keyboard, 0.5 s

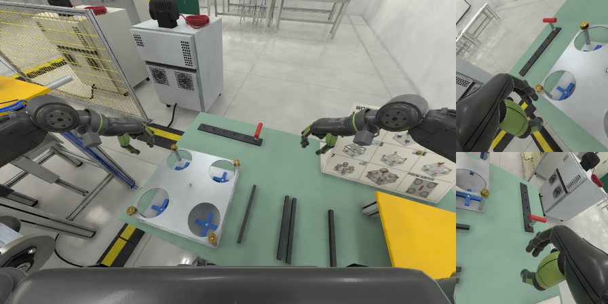R 289 399 334, 0 100 -1, -64 1 77, 32, tips 15 23 124, 24 70 125, 7 70 125, -10 40 66, -22 39 60. L -290 398 335, 0 100 1, -65 1 -76, 31, tips 15 -24 124, 24 -70 126, 6 -70 125, -9 -40 65, -21 -39 59. Base. Head 0 52. Camera 593, 0 79 62, 100 0 0

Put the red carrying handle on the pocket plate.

R> a32 f16 w45 q7 z6 thumb 0 -3 0 index -1 3 0 middle 0 4 0
